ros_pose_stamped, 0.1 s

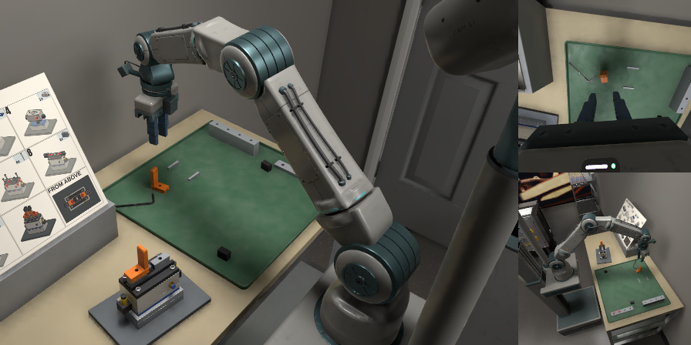R 664 -113 169, 0 0 -100, 20 -98 0, 30. Base. Camera -101 662 922, 41 -67 -62, -81 -58 8
pose: {position: {x: 0.6643, y: -0.1132, z: 0.1690}, orientation: {x: -0.995, y: -0.098, z: 0.001, w: 0.000}}
gripper: {position: 0.0299}
base: {forward: 0.0000, left: 0.0000, turn_left: 0.000}

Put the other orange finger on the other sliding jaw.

pose: {position: {x: 0.6644, y: -0.1132, z: 0.1379}, orientation: {x: -0.995, y: -0.098, z: 0.001, w: 0.000}}
base: {forward: 0.0000, left: 0.0001, turn_left: 0.000}
